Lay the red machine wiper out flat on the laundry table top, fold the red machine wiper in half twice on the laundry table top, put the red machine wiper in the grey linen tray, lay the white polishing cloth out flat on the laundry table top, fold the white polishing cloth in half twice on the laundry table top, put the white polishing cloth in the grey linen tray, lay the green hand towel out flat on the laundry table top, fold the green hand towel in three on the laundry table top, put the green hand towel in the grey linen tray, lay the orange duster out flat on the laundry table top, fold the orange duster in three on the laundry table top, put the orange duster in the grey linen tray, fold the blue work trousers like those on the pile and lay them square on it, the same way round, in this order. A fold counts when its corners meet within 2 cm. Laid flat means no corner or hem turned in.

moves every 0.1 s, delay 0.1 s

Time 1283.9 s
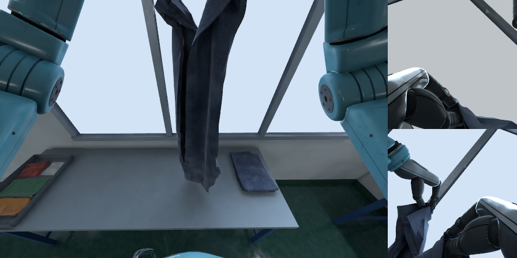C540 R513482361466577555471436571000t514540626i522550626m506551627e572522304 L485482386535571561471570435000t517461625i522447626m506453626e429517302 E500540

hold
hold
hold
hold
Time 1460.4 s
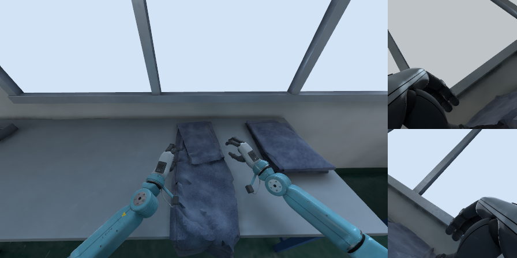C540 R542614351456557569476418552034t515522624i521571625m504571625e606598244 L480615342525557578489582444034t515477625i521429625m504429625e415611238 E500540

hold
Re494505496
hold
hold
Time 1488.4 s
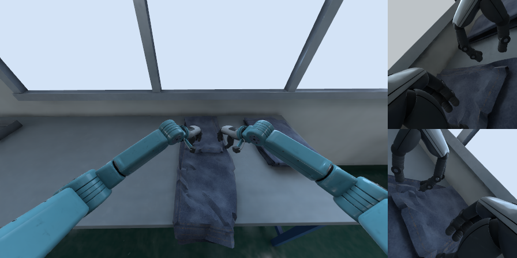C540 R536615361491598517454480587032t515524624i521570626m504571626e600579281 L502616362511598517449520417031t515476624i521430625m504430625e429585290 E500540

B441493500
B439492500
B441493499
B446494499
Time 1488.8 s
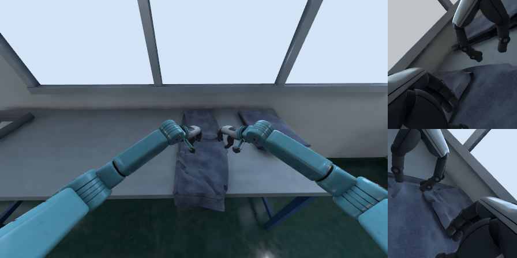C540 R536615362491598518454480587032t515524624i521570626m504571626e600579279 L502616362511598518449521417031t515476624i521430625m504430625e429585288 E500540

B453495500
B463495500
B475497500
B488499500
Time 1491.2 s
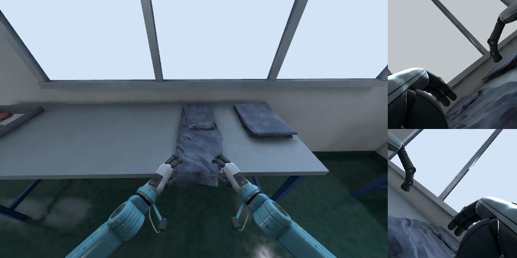C540 R524616322464568564474427563057t515511625i521583626m504583626e599606227 L482616321535568565474573437058t515490624i521416625m504416625e406609227 E500540

R496520472511502505500t500494500i500506500m500506500 L496519472510498495500t500505500i500495500m500495500
R496527475509501504500t501497500i500503500m500503500 L500527476509499496500t500502500i500498500m500498500
R495530477508501503500t501495500i500505500m500505500 L503532478509499497500t500505500i500496500m500496500
R495528480508501503500 L505529480508500497500
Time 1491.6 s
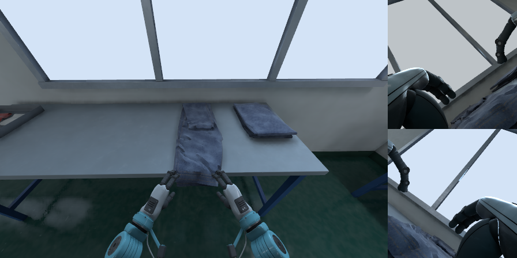C540 R522624311461556574480417552068t515506625i521588626m504588626e576609200 L481624310538556574480583448067t515494624i521412625m504412625e427610199 E500540

R496517487505500502500t500498500 L503517487505500497500
R498506496502500501500 L501506496
R500500500
hold
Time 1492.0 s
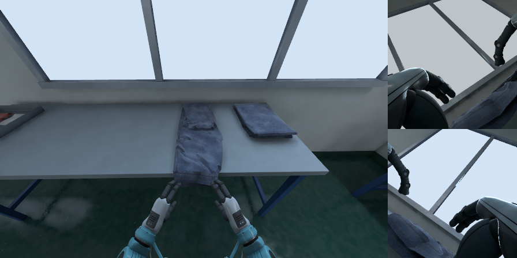C540 R521630306461550577483413547073t515503625i521591626m504591626e561608192 L482631306539550577483587453073t515497624i521409625m504409625e445607192 E500540

L500499500
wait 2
R500499501 L500499500
hold
R499500501 L500499501
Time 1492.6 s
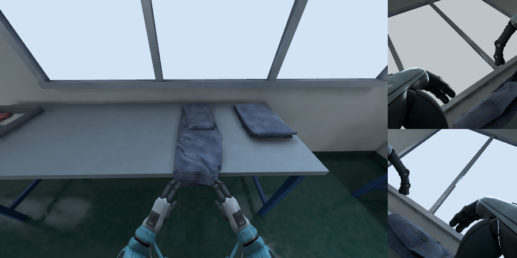C540 R521630306461550577483414547073t515503625i521591626m504591626e561608192 L482630306539550577483587453073t515497624i521409625m504409625e444607192 E500540

hold
hold
hold
R509504502500493501500i500502500
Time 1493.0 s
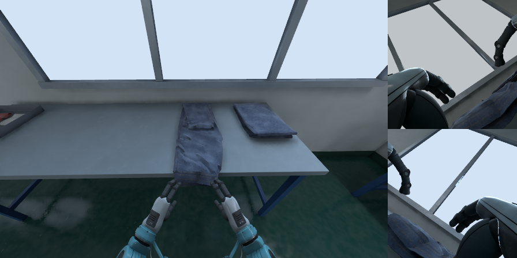C540 R521630306461550577483413547073t515503625i521591626m504591626e561608192 L482630306539550577483587453073t515497624i521409625m504409625e444607192 E500540

R517508504501487501500t500505500i500499500m500498499
R523511505501484500500t500501500i500500499e545504524
R522510505501484500500t500504500i500498500m500495500
R521510505500484500500i500496500
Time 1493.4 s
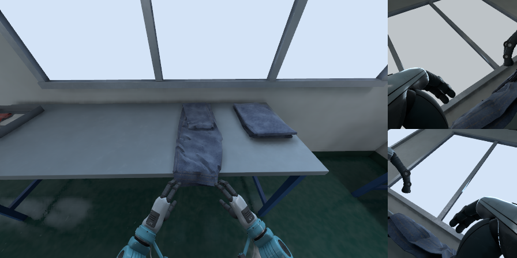C540 R527633308447549570475413542069t515505625i521591625m504589625e574609199 L482630306539550577483587453073t515497624i521409625m504409625e444607192 E500540

R521510506500484500500t500504500i500495500m500496500
R519510508500485501500
R516510511501485501500t500504500i500496500m500497500
R514510512501486501500t500501500i500499500m500499500
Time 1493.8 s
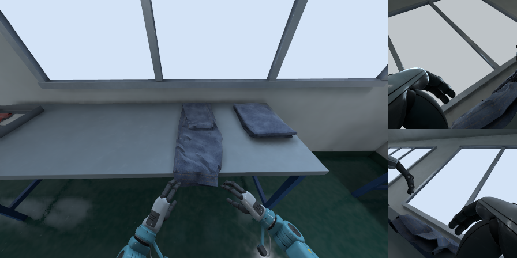C540 R535637310432548556467412535061t515509625i521586625m504585625e588609211 L482630306539550577483587453073t515497624i521409625m504409625e444607192 E500540

R515509513500486500500t500508500i500494500m500496500
R514509512500486500500t500503500i500496500
R513509512500487500500t500507500i500495500m500497500
R508506507500491500500t500499500i500499500m500499500
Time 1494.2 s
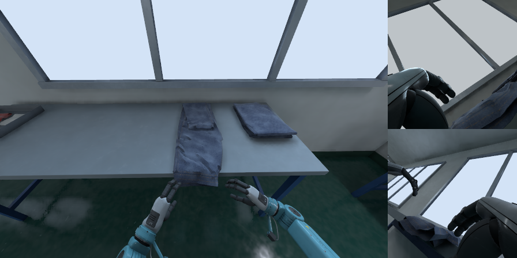C540 R541642315421546540461412526050t516515625i521580626m504580625e594608231 L482630306539550577483587453073t515497624i521409625m504409625e444607192 E500540

hold
R500500500
hold
hold
R493501503500508500500t500496500i500504500m500504500
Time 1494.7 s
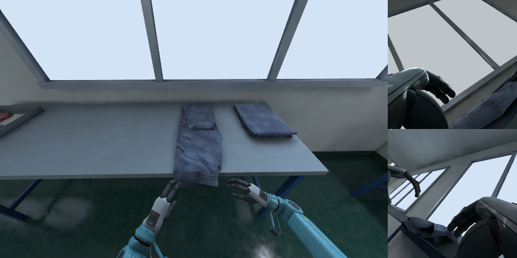C540 R542642316420547537460412525051t515514625i521580626m504580625e594608234 L482630306539550577483587453073t515497624i521409625m504409625e444607192 E500540

R486502505500516500500t500497500i500503500m500503500
R482503505500519500500t500493500i500507500m500507500
R481503505500519500500t500497500i500502500m500502500
R482503505500519500500t500493500i500507500m500506500
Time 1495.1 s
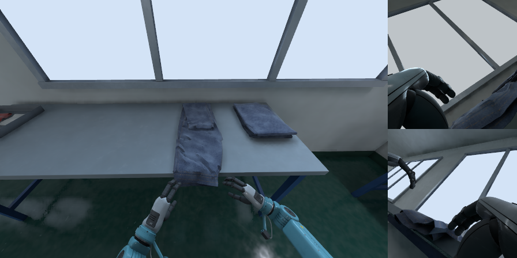C540 R537643318427547551465412531059t515510625i521584626m504584625e589610227 L482630306539550577483587453073t515497624i521409625m504409625e444607192 E500540

R484502505500518500500t500494500i500506500m500506500
R490501503500512500500
hold
hold
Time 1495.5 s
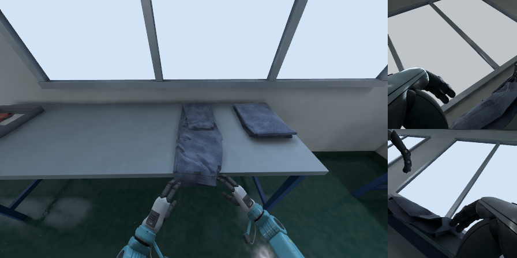C540 R532644320442547566474412539074t515503625i521591626m504591625e578614218 L482630306539550577483587453073t515497624i521409625m504409625e444607192 E500540

hold
R499500500
hold
L503500500i500501500
L517501504501503500500t501496500i500503500m500502500e498505509
L533503508501507500500t500498500i500502500e495510519
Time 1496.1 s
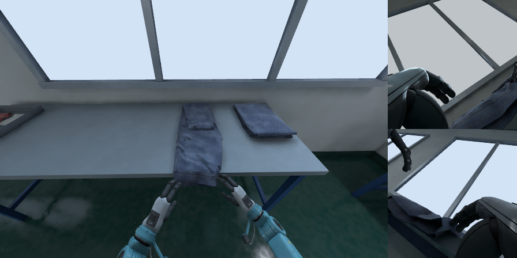C540 R531644320442547566474412539074t515502625i521591626m504592625e578614218 L482630306539550577483587453073t515497624i521410625m504409625e445607192 E500540

L540504510501508500500t500497500i500502500e498511524
L540504510501508500500t500493500i500505500m500503500e501510525
L534504511501507500500t500499500i500501500m500501500
L527504512501506500500t500495500i500504500m500503500
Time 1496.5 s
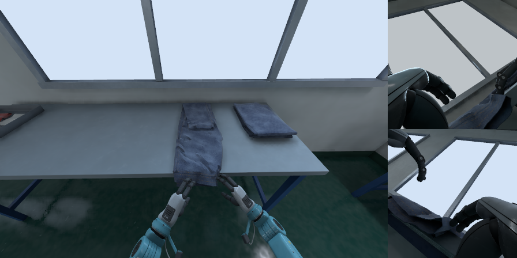C540 R531644320442547566474412539074t515502625i521591626m504592625e578614218 L498631310547548574478587457066t515493624i521413625m504412625e444611201 E500540

L523504512501506500500t500502500i500499500m500501500e498507525
L523503512501506500500t500501500i499500500m500502500e495507526
L523503512501505500500t500501500i500499500m500501500e498506526
L522502512500504500500e501504524
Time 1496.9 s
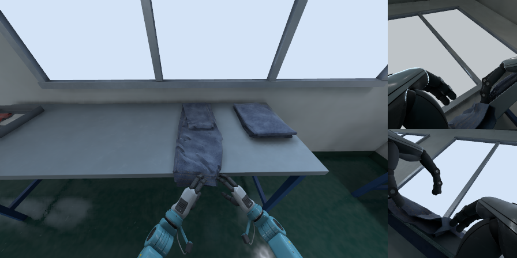C540 R532644320442547566474412539074t515502625i521591626m504592625e578614218 L510633315554547570475588461063t515492625i521415625m504414625e445615214 E500540

L514501507500503500500
hold
L500500500
hold
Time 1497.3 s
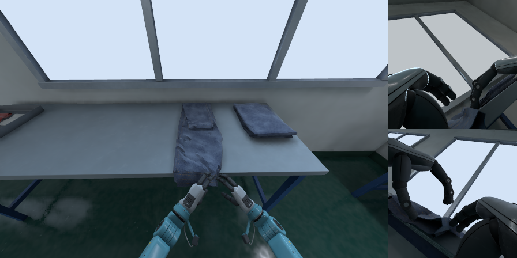C540 R531644320442547566474412539074t515502625i521591626m504592625e578614218 L515634318556547569473588461062t515492625i521414625m504414625e445616218 E500540

hold
L507498506
L514497512e506502515
L514498516e504502520
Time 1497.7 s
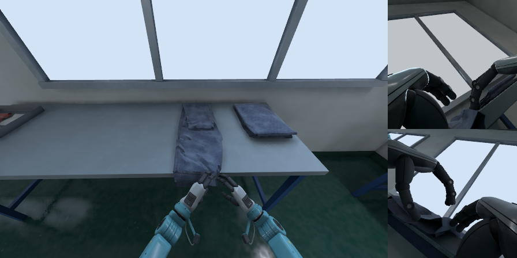C540 R531644320442547566474412539074t515502625i521591626m504592625e578614218 L518633320556547569473588462062t515492625i521414625m504414625e447616221 E500540

L508500516t500498500i500502500m500502500e500501520
L501499514t500497500i500503500m500501500
L497497511t500498500i500502500m500502500
L494495508t500496500i500505500m500505500
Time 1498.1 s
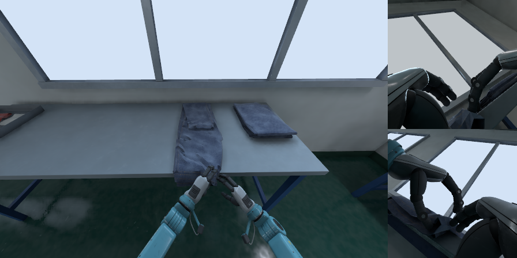C540 R531644320442547566474412539074t515502625i521592626m504592625e578614218 L519633326556547569473588462059t515490625i521417625m504416625e447616226 E500540

L493493504t500496500i500505500m500505500
L495495501t500496500i500505500m500505500
Lt500501500i500501500m500501500
Lt500493499i500505499m500503499
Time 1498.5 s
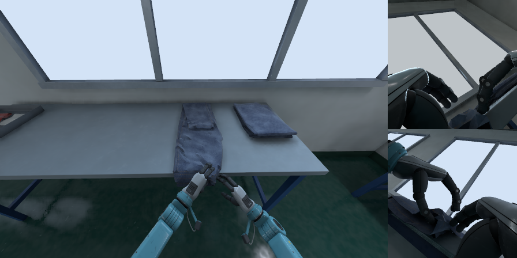C540 R531644320442547566474412539074t515502625i521592626m504592625e578614218 L517630327556547568473588462051t515487625i521422625m504421625e444616228 E500540

Lt500498500i500501500m500501500
Lt500497500i500502500m500502500
Lt499500500i500498500m500500501
Li500499500
L499501500m500499500
hold
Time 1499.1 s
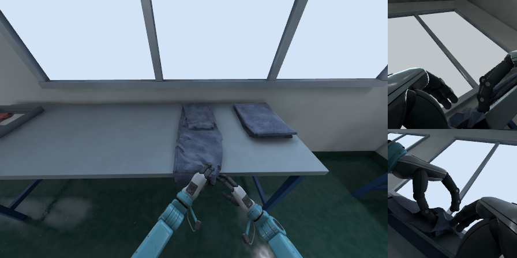C540 R531644320442547566474412539074t515502625i521592626m504592625e578614218 L517631327556547569473588462046t515484624i521423625m504422626e444616228 E500540

hold
hold
L500506497
L500511493
L501512491
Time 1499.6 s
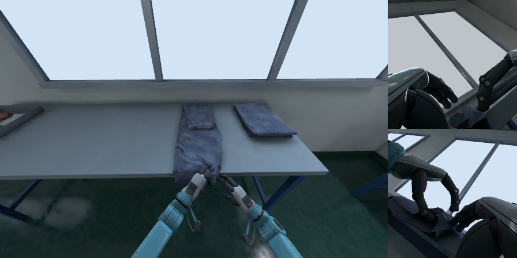C540 R531644320442547566474412539074t515502625i521592626m504592625e578614218 L517632327556547569473588462047t515484624i521423625m504422625e444616228 E500540

L500509492
L500505496
hold
hold
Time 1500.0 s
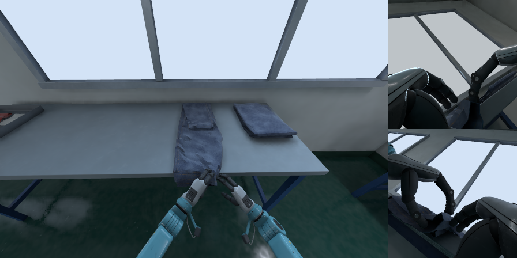C540 R531644320442547566474412539074t515502625i521592626m504592625e578614218 L517635324556547569473588462047t515484624i521423625m504422625e445616225 E500540

L500500500
hold
L501500502t500503500i500497500m500498500
L503499506
L504498510e500500512
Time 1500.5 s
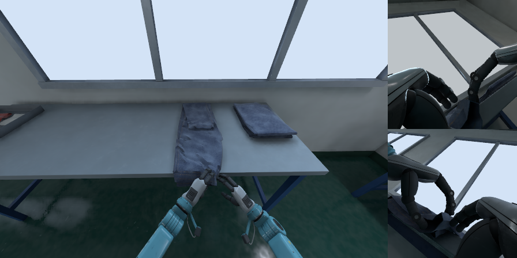C540 R531644320442547566474412539074t515502625i521592626m504592625e578614218 L517635325556547569473588462050t515486624i521421625m504420625e446616226 E500540

L503498512e498500515
L500497510t501497500i500501500m500501500
L496495505t501492500i500504500m500503500
L493492500t500495500i500505500m500505500
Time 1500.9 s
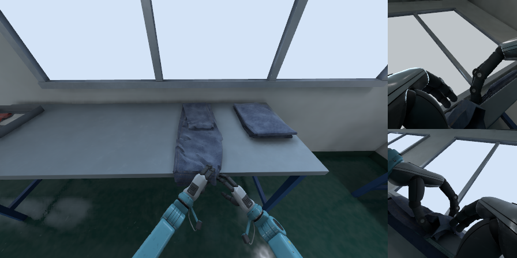C540 R531644320442547566474412539074t515502625i521592626m504592625e578614218 L517634329556547569473588462048t515484624i521421625m504421625e444616230 E500540

L490492497t500496500i500505500m500505500
L490493496t499496500i500504500m500505500
L491494496i500504500m500505500
L493496497t500496500i500504500m500505500
